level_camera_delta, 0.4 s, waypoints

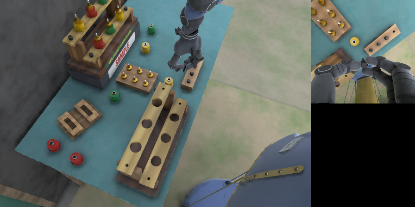R 138 760 623, 4 100 2, 91 -4 42, 4, tips 0 -16 158, 15 14 161, -15 7 159. Base. Camera 944, 2 86 50, 100 -2 0

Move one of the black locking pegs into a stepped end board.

R470470460500466499496t500502499i500495498m500499499 B500500500
